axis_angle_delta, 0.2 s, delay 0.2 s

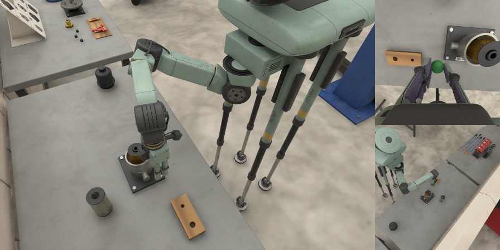R 653 127 985, 0 0 -100, -3 -100 0, 28. Base. Camera 801 516 1688, -36 -53 -77, -83 55 0

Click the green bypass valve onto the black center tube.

position: 2.0 -8.9 3.4; rotation: -0.94 0.30 0.18 0.3; gripper: 0.0
